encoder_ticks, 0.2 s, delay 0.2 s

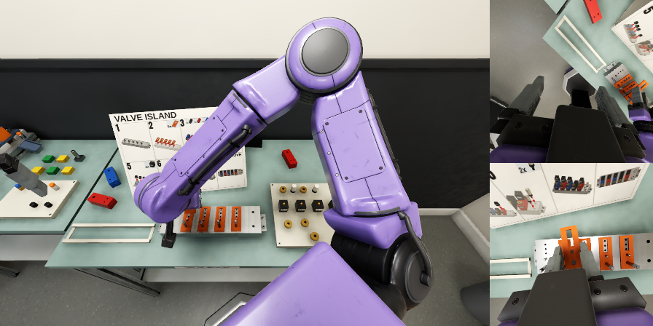R joints 134 14 53 121 -64 -78 147, 435 -69 120, 40 -23 -89, -47 -88 1, 31. L joints 162 4 7 90 19 -87 32, 514 225 295, 0 0 -100, 0 -100 0, 94. Torso joints 712. Base. Head -34 49. Camera 115 -44 606, 55 -37 -75, -56 -83 0
3574,2202,2654,3428,1323,1158,3719,31,3892,2091,2125,3068,2267,1062,2416,94,712,0,0,2048,1657,2601

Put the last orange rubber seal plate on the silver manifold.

3528,2017,2665,3272,1371,1132,3813,29,3891,2092,2125,3069,2267,1063,2415,94,713,0,0,2048,1659,2600
